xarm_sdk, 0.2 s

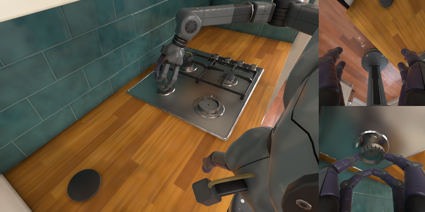R 620 -548 968, 42 2 -91, -3 100 0, 63, tips 22 -39 175, 22 43 176, -22 8 168, -22 -8 168. L 601 73 1141, 0 0 -100, 0 -100 0, 151, tips 22 88 176, 22 -88 176, -22 -88 176, -22 88 176. Camera 735 133 1460, -11 -71 -69, -99 17 -2
right.set_servo_cartesian([620.3, -547.6, 968.2, 179.8, 25.0, -178.1])
right.set_gripper_position(353)
right.move_thumb(22.2, -39.3, 175.4)
right.move_index(22.1, 42.7, 175.7)
right.move_middle(-22.1, 7.6, 168.0)
right.move_ring(-22.1, -7.8, 168.0)
left.set_servo_cartesian([601.5, 72.8, 1140.9, -180.0, 0.0, 0.0])
left.set_gripper_position(850)
left.move_thumb(22.1, 87.6, 175.9)
left.move_index(22.1, -87.7, 175.9)
left.move_middle(-22.1, -87.7, 175.9)
left.move_ring(-22.1, 87.7, 175.8)

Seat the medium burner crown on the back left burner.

right.set_servo_cartesian([623.4, -548.5, 962.9, 179.8, 25.0, -178.1])
right.set_gripper_position(270)
right.move_thumb(22.2, -13.2, 168.4)
right.move_index(22.1, 2.9, 164.5)
right.move_middle(-22.1, 2.9, 166.0)
right.move_ring(-22.1, -3.1, 166.0)
